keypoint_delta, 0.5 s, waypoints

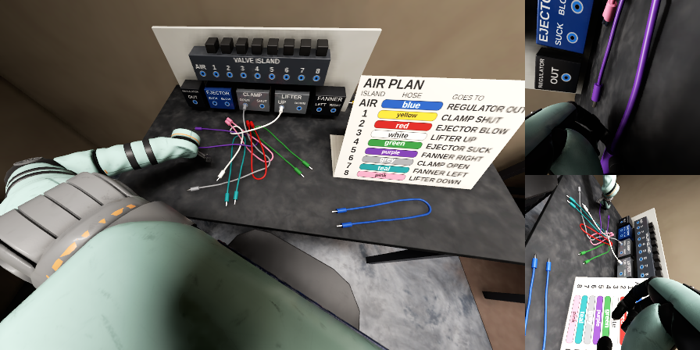R 397 245 77, 24 94 25, -72 0 70, 13, tips 14 22 90, 14 58 91, 5 36 62. L -317 537 432, -50 87 5, -1 6 -100, 2, tips 13 -28 89, 16 -48 91, 5 -38 53. Base. Head 30 56. Camera 537, -4 87 49, 100 5 0

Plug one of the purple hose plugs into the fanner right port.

R500500500496500504503500498t500500500i500500500m500500500 L499502500500501504500501495t504485492i503513493m500500500 B500500500
